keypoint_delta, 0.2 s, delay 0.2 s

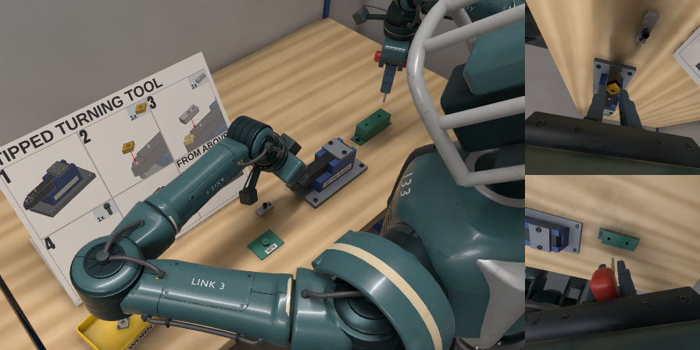R 271 625 835, 0 100 0, 33 0 94, 17. L 71 698 640, 42 82 39, -68 0 74, 22. Base. Camera 785, 0 74 67, 100 -1 0

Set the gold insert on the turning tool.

R500500500506500516494500484 L500504500515500485485500517
